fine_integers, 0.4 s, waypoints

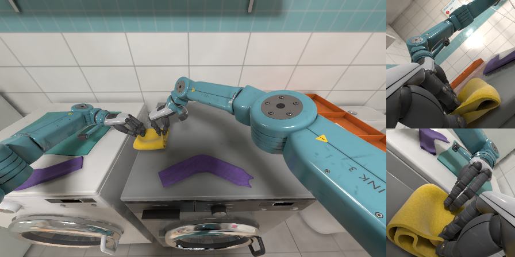R 615 136 31, 1 7 -100, 12 99 7, 0, tips 16 36 125, 22 49 125, 5 48 124. L 601 215 34, -2 -65 -76, 3 76 -65, 5, tips 16 -33 125, 22 -52 126, 7 -53 127. Base. Head 0 40. Camera 209 0 394, 76 0 -65, 0 -100 0
61476,13600,3109,1920,31319,1127,0,1553,3630,12508,2206,4939,12540,498,4810,12441,60089,21525,3380,-629,-29361,10855,485,1553,-3256,12540,2172,-5223,12624,741,-5259,12669,0,0,0,-2,7014

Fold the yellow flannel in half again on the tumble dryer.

61487,13580,3020,1902,31320,1111,871,802,808,12373,1813,2741,11440,522,3805,11845,60087,21571,3369,-649,-29361,10838,0,1961,-7077,10774,1819,-2669,11335,468,-3835,11861,0,-12,0,19,7006
